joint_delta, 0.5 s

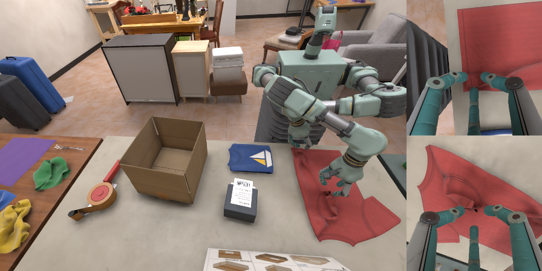R joints 110 1 -118 70 -88 85 39, 566 23 900, 6 0 -100, -100 5 -6, 41, tips 0 -28 147, 25 14 146, -25 14 146. L joints 104 -8 -103 107 -113 118 95, 329 -18 873, 3 43 -90, 91 36 20, 28, tips 0 22 147, 19 -11 146, -19 -11 146. Torso joints 266. Base. Camera 965 -385 1561, -69 -13 -71, -12 99 -7

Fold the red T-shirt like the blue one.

R482487497479496492500501i500500500m500500500 L486429475416508533542500i501500500m500501500 B500500500
